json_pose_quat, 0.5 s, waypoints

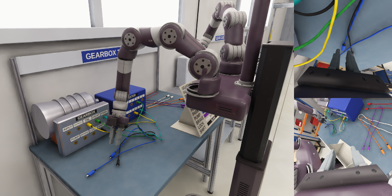R 346 -346 1213, 11 72 -68, 64 -58 -51, 50. L 384 378 923, -14 42 -90, -95 -31 0, 22. Base. Camera -195 856 1431, 58 -73 -36, -78 -62 0
{"right": {"position": [0.346, -0.346, 1.213], "rotation": [0.354, -0.869, -0.292, -0.183], "gripper": 0.050}, "left": {"position": [0.384, 0.378, 0.923], "rotation": [0.132, -0.787, 0.574, 0.182], "gripper": 0.022}, "base": [0.000, 0.000, 0.000]}

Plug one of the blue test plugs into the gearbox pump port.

{"right": {"rotation": [0.354, -0.870, -0.293, -0.183]}, "left": {"position": [0.376, 0.397, 0.894]}}
